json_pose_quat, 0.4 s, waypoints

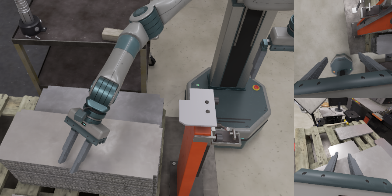R 850 -741 382, 56 -43 -71, -56 -83 6, 40. L 593 -115 547, 0 0 -100, 0 -100 0, 128. Camera 1197 -477 1195, -60 -4 -80, -6 100 0
{"right": {"position": [0.850, -0.741, 0.382], "rotation": [0.137, 0.887, -0.260, 0.356], "gripper": 0.040}, "left": {"position": [0.593, -0.115, 0.547], "rotation": [0.001, -1.000, 0.000, 0.001], "gripper": 0.128}}

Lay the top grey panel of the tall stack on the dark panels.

{"right": {"position": [0.841, -0.742, 0.365]}}
